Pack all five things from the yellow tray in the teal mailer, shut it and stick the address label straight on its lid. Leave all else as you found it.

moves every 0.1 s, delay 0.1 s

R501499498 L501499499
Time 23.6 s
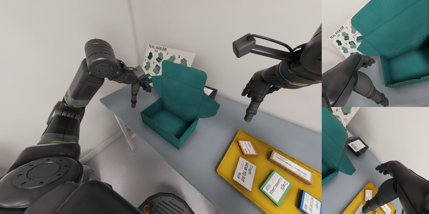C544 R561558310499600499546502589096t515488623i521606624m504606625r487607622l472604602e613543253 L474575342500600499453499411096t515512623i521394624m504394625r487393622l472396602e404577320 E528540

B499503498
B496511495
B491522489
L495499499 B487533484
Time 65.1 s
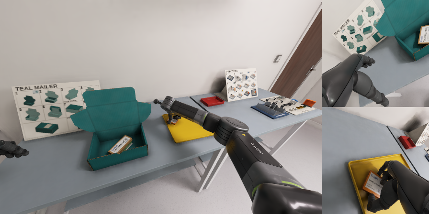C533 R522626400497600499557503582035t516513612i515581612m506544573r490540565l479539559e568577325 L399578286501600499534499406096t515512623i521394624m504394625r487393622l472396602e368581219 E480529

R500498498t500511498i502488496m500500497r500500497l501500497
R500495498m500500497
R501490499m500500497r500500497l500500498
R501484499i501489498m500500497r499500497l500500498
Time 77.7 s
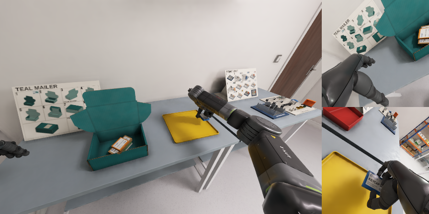C533 R574614395497600500598503522025t516520606i517574607m507544565r491541557l479539552e588571319 L398579286501600499534499406096t515512623i521394624m504394625r487393622l472396602e368581219 E480529

R500499499
hold
R494494496501496500500t501509498r500501499l500501499
R485484491501488500500
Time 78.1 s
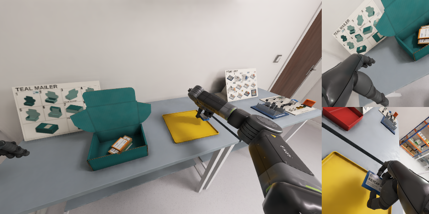C533 R573614395497600500597503522025t516520606i517574607m506545563r490542557l479540551e588570319 L398579286501600499534499406096t515512623i521394624m504394625r487393622l472396602e368581219 E480529

R474476485500481499500
R466474480500476499500
R459476477500472499500
R456481475500471500500
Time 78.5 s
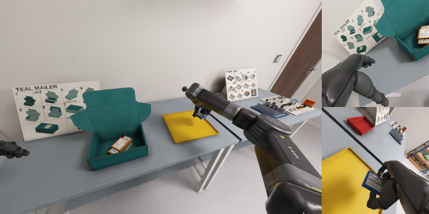C533 R562605389498600500588501548025t517519606i517574607m506545563r490543556l478541551e592568318 L398579286501600499534499406096t515512623i521394624m504394625r487393622l472396602e368581219 E480529

R452486474500471500500e504495498
R451491474500472501500e501496500
R450494474499472501500e497498502
R450496473499472500500e494501504
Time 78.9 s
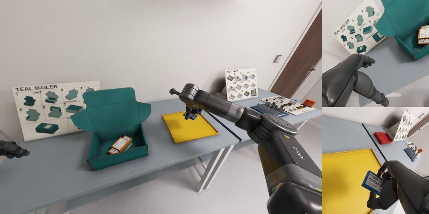C533 R542600379499600500562501579025t517519606i517574607m506545563r490543556l478541551e594566317 L398579286501600499534499406096t515512623i521394624m504394625r487393622l472396602e368581219 E480529

R449495473500471500500e491500505
R449494473500471501500e489500506
R449493474500471501500e487499507
R449494474499472500500
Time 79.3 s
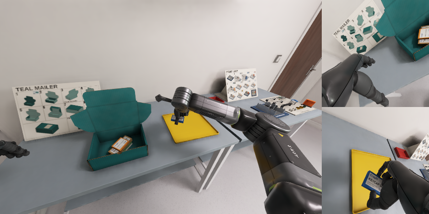C533 R521599368499600499526501597025t517519606i517574607m506545563r490543556l478541551e590566319 L398579286501600499534499406096t515512623i521394624m504394625r487393622l472396602e368581219 E480529

R450494474499472500500
R450495473500472501500
R450496472500472501500
R450496473500472501500e477499509
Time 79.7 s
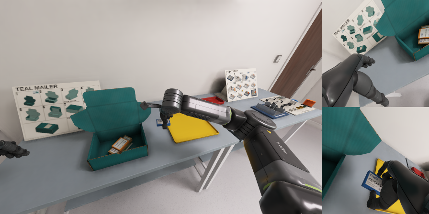C533 R500597357500600499486501599025t517519606i517574607m506545563r490543556l478541551e583566322 L399579286501600499534499406096t515512623i521394624m504394625r487393622l472396602e368581219 E480529

R450496474500472501500e475498509
R450496475500471500500e472499508
R449497478500471500500e469501508
R448498483500472501500e467501507
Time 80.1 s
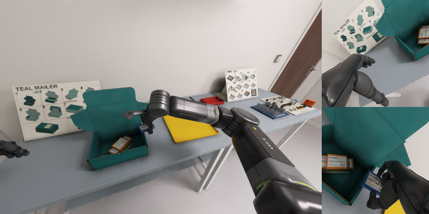C533 R482596348501600498453502588025t517519606i517574607m506545563r490543556l478541551e572566326 L399579286501600499534499406096t515512623i521394624m504394625r487393622l472396602e368581219 E480529

R448501487499472501500
R448500490500472501500
R453505493500474501500
R461514495500478501500
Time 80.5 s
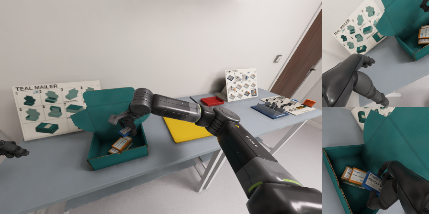C533 R458596341501600498419502559025t517519606i517574607m506545563r490543556l478541551e558567328 L399579286501600499534499406096t515512623i521394624m504394625r487393622l472396602e368581219 E480529

R475525498500485501500
R488535499
R498535500
R501529500e503513498
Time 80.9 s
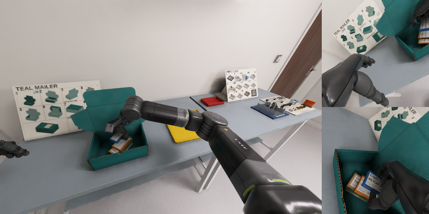C533 R449605340501600498410502544025t517519606i517574607m506545563r490543556l478541551e549572328 L399579286501600499534499406096t515512623i521394624m504394625r487393622l472396602e368581219 E480529

R502521500i501491498
R501516499
R501511499
hold
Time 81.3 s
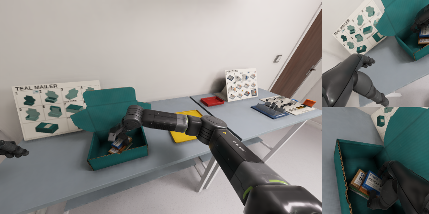C533 R449616340501600498410502544025t517520606i517574608m506545563r490543556l478541551e550577327 L399578286501600499534499406096t515512623i521394624m504394625r487393622l472396602e368581219 E480529

hold
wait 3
R502499500
hold
R502499499
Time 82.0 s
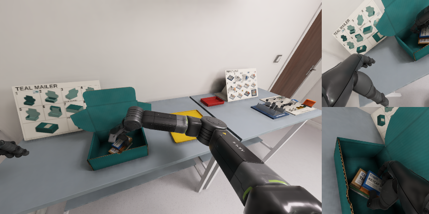C533 R449616340501600498410501544025t517520606i517574608m506545563r490543556l478541551e550577327 L399579286501600499534499406096t515512623i521394624m504394625r487393622l472396602e368581219 E480529

hold
hold
hold
R501496500t500505499i500495499 L498500511502499495500t500495501i500505501m500506500r500506500l500504502e498496493
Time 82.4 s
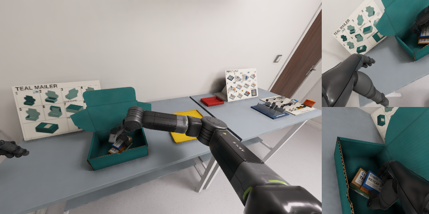C533 R449616340501600498410501544025t517520606i517574608m506545563r490543556l478541551e550577327 L399579286501600499534499406096t515512623i521394624m504394625r487393622l472396602e368581219 E480529

R501493500t501500500i500499500 L495502524505499490500t500489501i500511501m500511500r500511500l500508504e497492488
R501490500t499499500i500501500 L492503534507498486500t500489501i500512501m500512500r500512500l500507504e498496491
R501487499t498498501i500501500 L492504538508498483500t500488500i500512500m500512500r500512500l500505502e502506501
R501479499t498498501i500502500 L491505542508497482500t500488500i500511500m500512500r500512500l501506503
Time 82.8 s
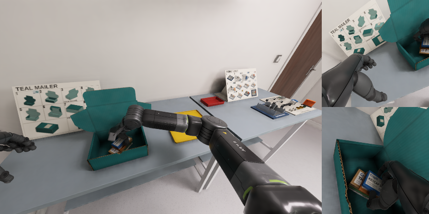C533 R449614340501600499410501544027t517518607i517576608m506545563r490543556l478541551e550577327 L397580296515599505536499407079t515501624i521407626m504406625r488405622l472403606e367580216 E480529

R502471500t500497502i500502500 L491506543508497482500t500492500i500504500m500507500r500506500l501507503
R511464501500501502500t500494506i499506506m500499504r500500503l500500502 L490506543509497482500t500490500i500504500r500506500l500510502
R522463502499504505500t500496503i499505505m500498507r500499504l500499503 L490506542509497481500t500499500i500501500m500502500r500502500l500505501
R539474504498507509500t500497502m500498507r500497504l501498506 L492506542509497482500t500498500i500504500m500504500r500504500l500504500
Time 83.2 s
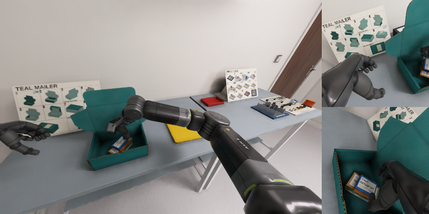C533 R450604340500600499410501545032t516515610i516579610m507545564r490542557l478541551e551572328 L394582311536592515538500408060t515490624i521414626m504415625r488415622l473412609e370586222 E480529

R551488505497510512500m500500506r500498505l500499504 L493507543509497482500t500492500i500504500m500503500r500502500
R554498506497511512500m500501504r500499505l500500502e564511486 L493507542508497483500t501477497i500511499m500506499
R549499506497510511500r500501503l500500502 L493506539508497483500t500498500i500502500m500502500
R540498504498508509500r500500502 L493504533507497485500t500509500i500497500m500499500
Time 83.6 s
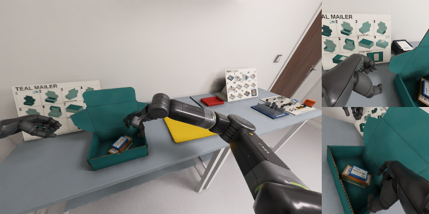C533 R469597342483598496419488557036t516512612i516582613m506544573r490540564l478540556e572574325 L390585331560576527542499409037t516475623i521423625m504420625r488418622l473416609e375593230 E480529

R531498502498506507500t499500500m500500501r500500502 L494503526506497488500i500495500
R518498500499503504500l501500501 L497501516504498493500m500499500
Rl501500501 L500500506
hold
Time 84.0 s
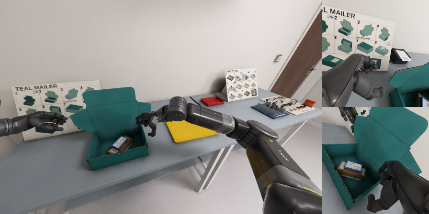C533 R479597344474597496424482563036t515512612i516582613m506544574r490540566l479540558e587575319 L389586341569564533544499410053t515487624i521419625m504419625r488418622l473416609e379597237 E480529

Rl500500501
hold
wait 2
R500500500 L502497499
hold
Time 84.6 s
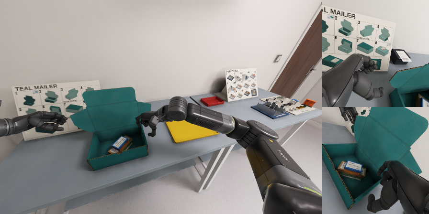C533 R479597344475597496424483563036t515512612i516582613m506544574r490540566l479539559e587575319 L389586341569564534545499410054t515488624i521419625m504419625r488418622l473416609e379597237 E480529

hold
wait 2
Rt501498503i500503504m500500504r500500501
Rt503491509i501511510m499503521r500498512l501498505
Rt502484511i504518511m498525542r498512540l501500526
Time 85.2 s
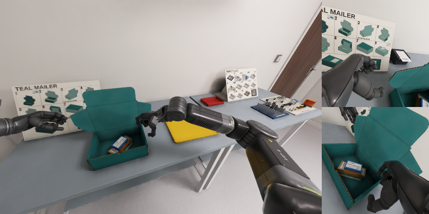C533 R479597344475597496424483563039t515510614i515585616m506543577r490540567l479539560e587575319 L389586341569564534545499410054t515488624i521419625m504419625r488418622l473416609e379597237 E480529

R501499499t498481507i505517506m498548543r497546553l497523545
Rt499486502i504507501m499556525r497564538l491558537
Rt500494500i502504500m500532509r499551512l493561514
Rt500498499m500518500r501523499l496536497
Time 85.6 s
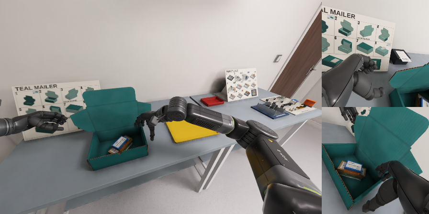C533 R479597344475597496424483563096t516489623i520603625m504596626r487592624l473579609e587576319 L389586341569564534545499410054t515488624i521419625m504419625r488418622l473416609e379597237 E480529

Rt499499500r501509498l501512495
R501500499t499502501i500497501m500499499r500499499l501495503 L500499501
R502505498500500501500t499508501i500493501m500490500r500492500 L499501512
R502511498t500513501i500488500m500488500r500488500l500490504 L499503525
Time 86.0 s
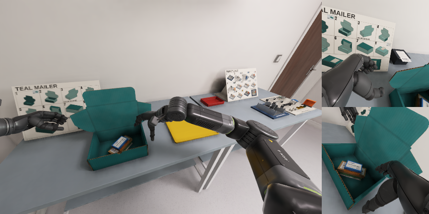C533 R479597344474597496424483563096t515489623i521603625m504603625r488603622l472597606e587576319 L389586341569564534545499410054t515488624i521419625m504419625r488418622l473416609e379597237 E480529

R502516498500501501500t500513501m500488500r500488500l500488503 L504504535
R501517499500502501500i500495499m500488500r500489500 L509504535
R500515498500505501500i500493500m500489500r500489500 L519502518
R499511498500507502500t500503498i500490500m500495500r500495500l500499500 L526499498
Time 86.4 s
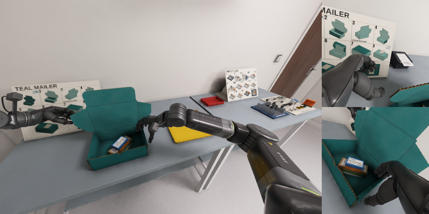C533 R480603343473596496425482564071t515504626i521592625m504588625r488589622l472585609e589579317 L390588353569564533544499410054t515488624i521419625m504419625r488418622l473416609e383594248 E480529

R499507497500506501500t500507499m500497500r500496500 L525498480
Rt500503500 L520498471
Rt500504500 L518498469501499498500
Rt500503500i500498500m500499500 L520497472501499497500
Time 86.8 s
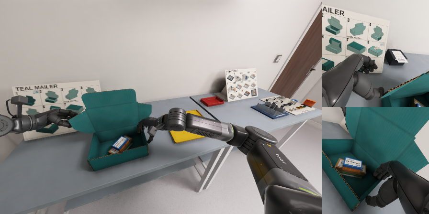C533 R479605344471596500431479569059t515508625i521582625m504582625r488586621l472584609e588581317 L400588347569564534545500411053t514487624i521419625m504419625r488418622l473416609e383598244 E480529

Rt501513499i500494499m500497499 L526495480502500496500
Rt502522498i500489499m500494499 L530494490502501495500t502503501
Rt504524497i500490499m500494499 L533495503502504495500
Rt505516498i500497500m500497500 L533496514502507496500
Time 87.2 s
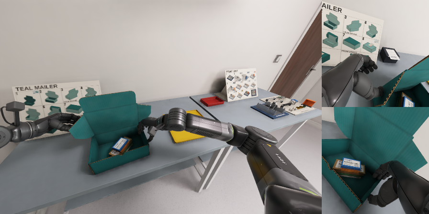C533 R479605344471596500430479569045t510516624i521573625m504579625r489586621l472584609e588581317 L409586340572559536545500411051t513484624i521419625m504419625r488418622l473416609e383603237 E480529

Rt505507500i500503501m500499500 L534497518501508497500t504505500
Rt505502500i500506501 L534496517501508497500
Rt505500500i500505500m499500500 L531496514501507498500t504503500
Rt503498500i500504500 L527495510501505499500t504501500
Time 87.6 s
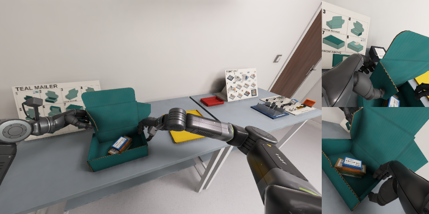C533 R479605344471596500430479569043t513520624i521575625m505580625r488586621l472584609e588581317 L422585346578555529535499406056t514490624i521419625m504419625r488418622l473416609e387604245 E480529

Rt502497500i500503500m499501500 L517496505
Rt502497500 Lt502499500
Rt502497500i500502500m500501500 L501499500500500500500
Lt501498500
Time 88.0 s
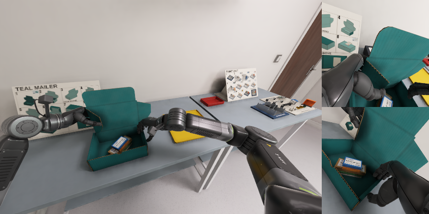C533 R479605344471596500431479569048t514517624i521579625m504580625r488586621l472584609e588581317 L428584348579555526532500405057t516491624i521419625m504419625r488418622l473416609e390604249 E480529

Rt501498500 Lt500497500
R501498498 L500499500t499499500i500505500m500505500r500505500l500504500
R501486498 L500499502
R505476501497501501500t501499501i500501500 L500499503t499500500i500505500m500505500r500505500l500504500
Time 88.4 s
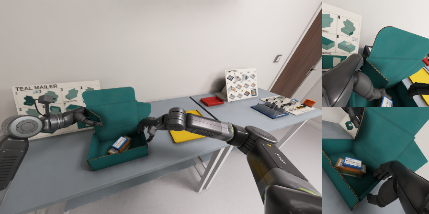C533 R479604343471596499430480569051t514515624i521580625m504581625r488584621l472584609e588581317 L428584348579555526531500405054t516490624i521421625m504421625r488421622l473419609e390604249 E480529

R512472507495504504500t501498501 L499499503i500505500m500505500r500505500l500504500
R521477512492507507500e521489491 L499498503i500505500m500505500r500505500l500504500
R527483516490509510500t500499500e526491486 L499498503i500505500m500505500r500505500l500504500
R529487519490511511500 L500499503i500505500m500505500r500505500l500504500
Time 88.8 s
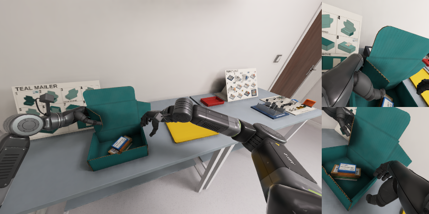C533 R484595347465593493436481575053t515513625i521581625m504581625r488582622l472584609e592577316 L428584350579555526531499405048t515491624i521428625m504428625r488427622l473424609e391603250 E480529

R528489521489511511500 L500499503i500505500m500505500r500505500l500504500
R523490522489511511500 L500499503i500505500m500505500r500505500l500504500
R518491524489511511500 Li500499500m500505500r500505500l500505500
R513493526489511511500 Lm500505500r500505500l500505500
